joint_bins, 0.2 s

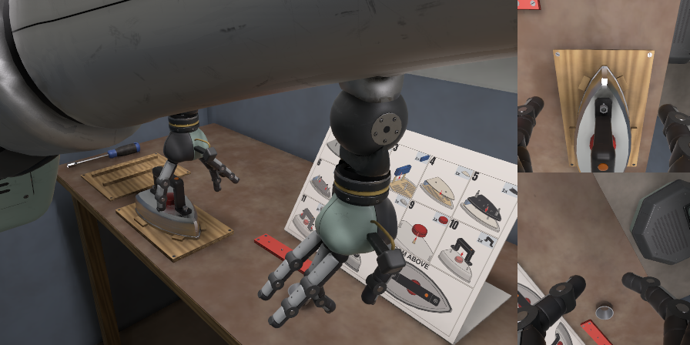R joints 126 63 -133 134 -72 3 1, 381 -311 178, 0 0 -100, -90 43 0, 36, tips 0 -28 145, 23 102 130, 0 26 146, -23 102 129. L joints 95 37 -109 118 -74 -4 168, 435 156 116, 0 0 -100, -100 5 0, 117, tips 0 66 147, 23 -103 129, 0 -69 148, -23 -101 131. Torso joints 775. Base. Camera 23 -562 550, 58 69 -43, 76 -65 -1

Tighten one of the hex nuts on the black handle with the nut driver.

128 128 128 128 128 128 128 74 128 128 128 128 128 128 128 128 128 128 128 128 128 128 128 128 128 128 128 255 128 129 128 128 128 128 128 127 128 128 128 128 128 128 128 128
